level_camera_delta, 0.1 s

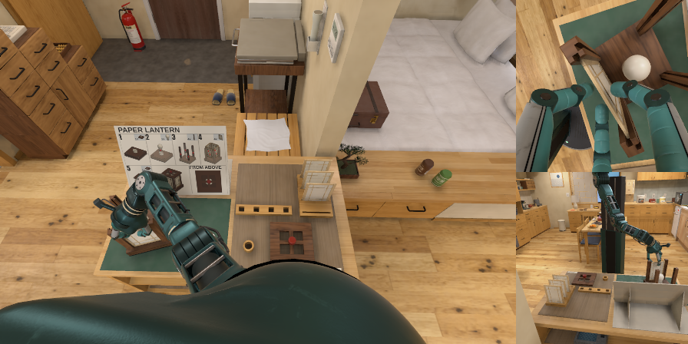R -400 774 297, -31 95 1, 69 22 69, 25, tips 0 -21 153, 18 11 153, -18 10 153. Base. Camera 946, 0 83 56, 100 0 0

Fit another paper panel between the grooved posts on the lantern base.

R502476500499502499499t500500500i500500499m499500500 B500500500
